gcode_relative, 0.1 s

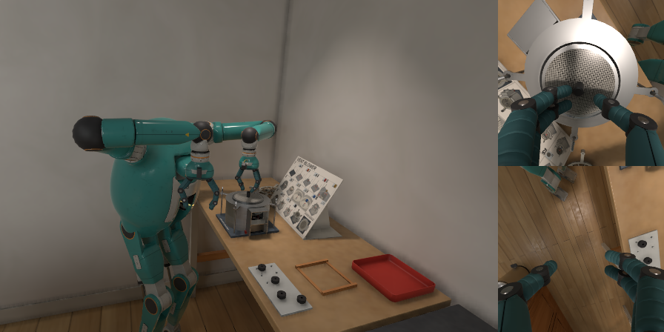R 380 -257 227, 1 0 -100, 84 55 1, 66, tips 0 -42 145, 12 41 146, -12 41 146. L 363 131 173, 5 1 -100, -99 -14 -5, 29, tips 0 26 145, 12 -20 146, -12 -20 147. Base. Camera 938 -1030 615, -43 87 -25, 88 46 8

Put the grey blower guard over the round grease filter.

T1 G91 G1 X0.0 Y0.0 Z0.0 A0.0 B0.0 C0.0 S66.1
T2 G91 G1 X-5.8 Y22.9 Z2.5 A0.1 B-0.2 C7.1 S50.1
T2 M100 (thumb) 0.0 8.3 0.0
T2 M100 (index) 0.0 -8.0 0.0
T2 M100 (middle) 0.0 -8.9 0.0
